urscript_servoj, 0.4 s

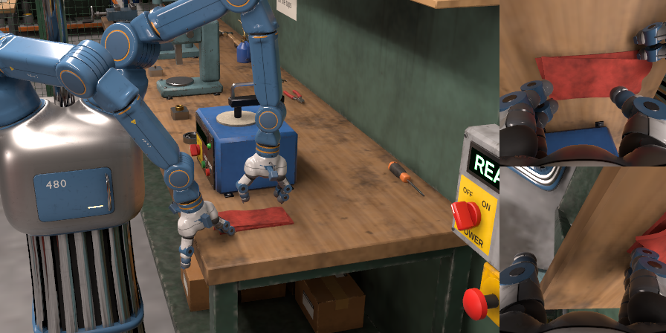R joints -41 95 9 76 -37 17 -42, 293 297 854, -6 28 -96, -48 84 27, 115, tips 0 -72 116, 15 71 118, -15 71 117. L joints 45 41 -18 118 5 11 27, 212 468 931, -5 -7 -100, 0 -100 7, 70, tips 0 47 116, 15 -46 117, -15 -45 117. Torso joints 362. Camera 1710 8 1682, -88 25 -40, 27 96 0
servoj([-0.7096, 1.6598, 0.1653, 1.3331, -0.6538, 0.2985, -0.7254]) # right
rq_move(0) # right
set_thumb([0.000, -0.072, 0.116]) # right
set_index([0.015, 0.071, 0.118]) # right
set_middle([-0.015, 0.071, 0.117]) # right
servoj([0.7895, 0.7105, -0.3223, 2.0559, 0.0889, 0.1913, 0.4742]) # left
rq_move(99) # left
set_thumb([0.000, 0.047, 0.116]) # left
set_index([0.015, -0.046, 0.117]) # left
set_middle([-0.015, -0.045, 0.117]) # left
set_torso([0.362])

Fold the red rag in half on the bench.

servoj([-0.7163, 1.6627, 0.1604, 1.3288, -0.6537, 0.3014, -0.7214]) # right
set_index([0.015, 0.066, 0.119]) # right
servoj([0.7822, 0.6620, -0.3277, 2.2545, 0.0895, -0.0545, 0.4660]) # left
rq_move(98) # left
set_middle([-0.015, -0.046, 0.117]) # left
